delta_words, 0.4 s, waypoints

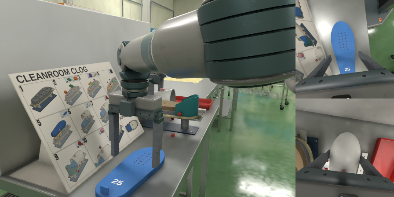R 44 283 1132, 0 100 -1, 39 0 92, 110. L -30 291 568, 0 100 0, 88 0 -47, 113. Base. Camera 339, 0 23 97, 100 -1 0

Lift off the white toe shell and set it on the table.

R down 8 away 1 tipaway 0 close 10 L right 1 B500500500
